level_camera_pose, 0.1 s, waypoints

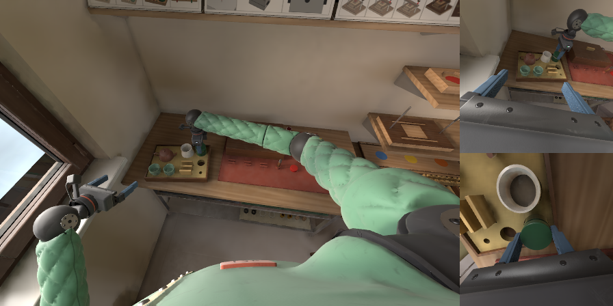R -162 791 652, -1 100 1, 2 -1 100, 57. L -393 583 318, 19 50 84, 98 0 -22, 110. Base. Head -13 52. Camera 869, 0 79 61, 100 0 0
R459698413499600501502499600057 L402646329519550584598500478110 B500500500 E500500

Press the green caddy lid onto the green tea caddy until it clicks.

R459699413499600501502499600051 E501500
